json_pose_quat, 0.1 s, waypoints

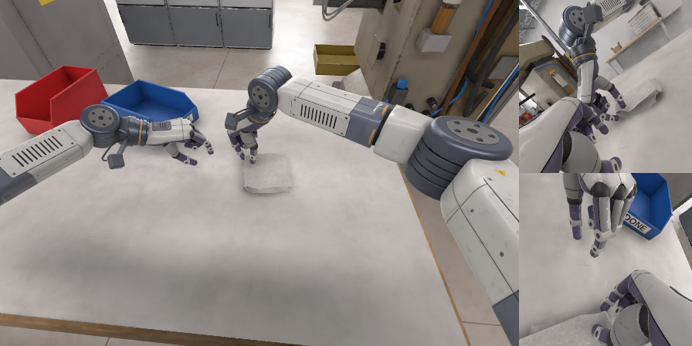R 614 77 21, -12 -17 -98, 58 79 -21, 9, tips 15 29 124, 16 63 125, 6 43 74, -11 40 66, -22 39 60. L 586 191 43, 18 -44 -88, -32 82 -48, 22, tips 15 -21 124, 15 -72 125, 7 -43 74, -10 -40 65, -22 -39 59. Base. Camera 129 6 488, 68 5 -73, 8 -100 0
{"right": {"position": [0.614, 0.077, 0.021], "rotation": [0.032, -0.308, -0.945, 0.102], "gripper": 0.009, "thumb": [0.015, 0.029, 0.124], "index": [0.016, 0.063, 0.125], "middle": [0.006, 0.043, 0.074], "ring": [-0.011, 0.040, 0.066], "little": [-0.022, 0.039, 0.060]}, "left": {"position": [0.586, 0.191, 0.043], "rotation": [0.049, -0.182, 0.952, -0.241], "gripper": 0.022, "thumb": [0.015, -0.021, 0.124], "index": [0.015, -0.072, 0.125], "middle": [0.007, -0.043, 0.074], "ring": [-0.010, -0.040, 0.065], "little": [-0.022, -0.039, 0.059]}, "base": [0.000, 0.000, 0.000]}

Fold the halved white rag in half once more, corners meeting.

{"right": {"position": [0.610, 0.073, 0.021], "rotation": [0.040, -0.307, -0.943, 0.124], "gripper": 0.000, "thumb": [0.015, 0.036, 0.125], "index": [0.016, 0.057, 0.126], "middle": [0.006, 0.043, 0.075]}, "left": {"position": [0.586, 0.190, 0.044], "index": [0.015, -0.073, 0.125], "ring": [-0.010, -0.040, 0.066], "little": [-0.021, -0.039, 0.060]}}
